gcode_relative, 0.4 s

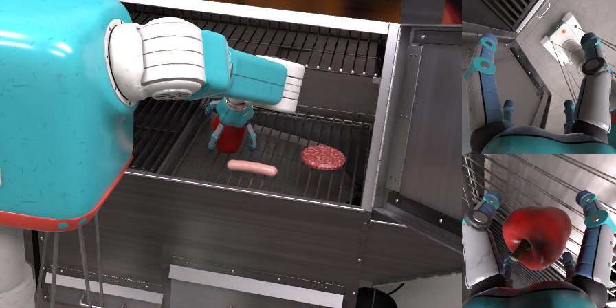R 665 -257 293, 52 19 -83, -80 46 -39, 121, tips 0 -67 123, 67 0 123, 0 67 123, -67 0 123. L 411 83 544, 0 0 -100, 0 -100 0, 126, tips 0 73 123, 73 0 123, 0 -73 123, -73 0 123. Camera -953 -557 1079, 87 16 -46, 21 -98 6

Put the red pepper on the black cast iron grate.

T1 G91 G1 X1.5 Y0.5 Z-1.6 A0.0 B0.0 C0.0 S102.4
T1 M100 (thumb) 0.0 12.5 0.2
T1 M100 (index) -10.6 0.0 0.3
T1 M100 (middle) 0.0 -10.6 0.3
T1 M100 (ring) 10.9 0.0 0.4
